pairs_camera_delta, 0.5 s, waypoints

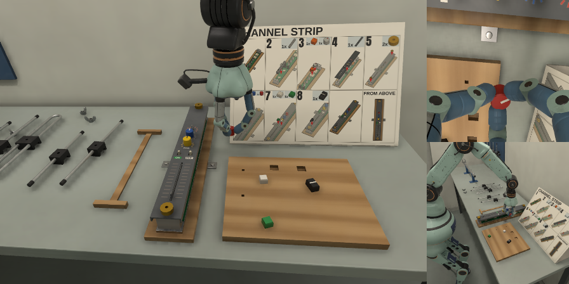R 37 -31 618, 5 83 56, 50 -50 70, 12, tips 0 -11 145, 13 8 146, -13 7 145. Base. Camera 404, -5 -83 -56

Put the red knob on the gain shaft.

position x=-48 y=-27 z=+32 rotation rx=+0.9 ry=+16.2 rz=+11.2 grip=+4 thumb thumb_x=+0 thumb_y=+21 thumb_z=-13 index index_x=-30 index_y=-15 index_z=-23 middle middle_x=+30 middle_y=-15 middle_z=-22
